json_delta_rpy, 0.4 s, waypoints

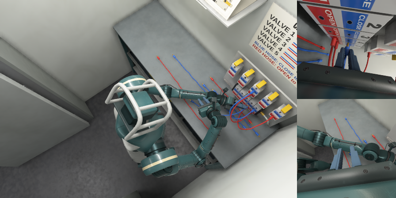R 404 33 248, 2 81 -59, 100 -2 0, 21. L 656 -75 118, 77 -63 -13, 4 -15 99, 12. Base. Camera 104 -274 1393, 1 36 -93, 93 -34 -12

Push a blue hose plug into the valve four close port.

{"right": {"position": {"x": -0.1, "y": 0.0, "z": 0.0}}, "left": {"position": {"x": 13.1, "y": 3.4, "z": 0.1}, "rotation": {"roll": 0.1, "pitch": 0.0, "yaw": 0.0}, "grip": 0.00}, "base": {"forward": 0.4, "left": 0.0, "turn_left": 0.0}}
